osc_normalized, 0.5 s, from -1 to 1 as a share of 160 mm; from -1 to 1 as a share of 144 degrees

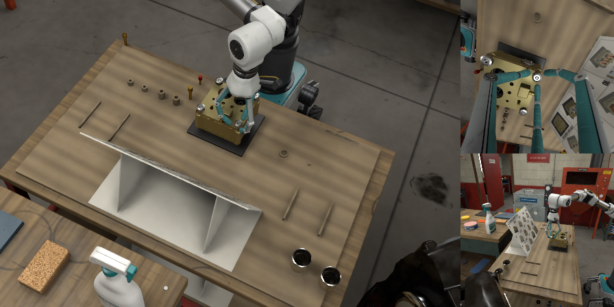R 663 176 129, 1 0 -100, 100 -10 1, 34, tips 0 -23 199, 20 12 199, -20 12 200. Base. Camera 1451 535 1250, -51 -24 -83, -51 86 7

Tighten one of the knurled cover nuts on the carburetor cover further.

[0.010, -0.013, -0.012, 0.001, 0.000, 0.190, 0.58, 0.000, -0.007, 0.001, 0.007, 0.004, 0.001, -0.006, -0.001, 0.001, 0.000, 0.000, 0.000]
